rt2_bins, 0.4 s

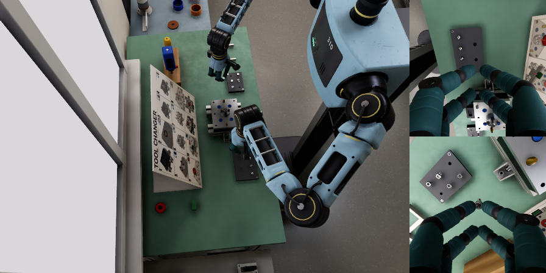R 383 -212 967, -3 -1 -100, 63 78 -2, 6, tips 19 -10 131, 19 13 131, -19 7 130, -19 -6 130. L 341 146 1034, 0 1 -100, 100 -7 0, 3, tips 19 10 131, 19 -10 131, -19 -9 131, -19 10 131. Base. Camera 482 577 2106, -1 -41 -91, -100 8 -2

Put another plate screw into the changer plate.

0 150 168 128 128 129 128 255 128 128 128 128 128 128 128 128 128 128 128 128 128 128 128 128 128 128 247 128 128 128 128 128 128 128 128 128 128 128 128 128 128 128
